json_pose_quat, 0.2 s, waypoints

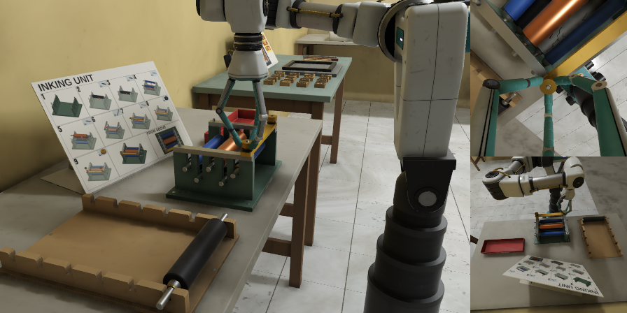R 376 4 153, 0 0 -100, -96 -28 0, 21, tips 0 -17 198, 13 9 199, -16 9 199. Camera 179 836 457, 24 -90 -37, -97 -26 0
{"arm": {"position": [0.376, 0.004, 0.153], "rotation": [0.001, 0.800, -0.600, -0.001], "gripper": 0.021, "thumb": [0.000, -0.017, 0.198], "index": [0.013, 0.009, 0.199], "middle": [-0.016, 0.009, 0.199]}}

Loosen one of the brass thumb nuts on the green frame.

{"arm": {"position": [0.375, 0.005, 0.155], "rotation": [-0.002, 0.896, -0.444, 0.001], "gripper": 0.058, "thumb": [0.000, 0.024, 0.178], "index": [-0.033, -0.026, 0.167], "middle": [0.036, -0.020, 0.167]}}
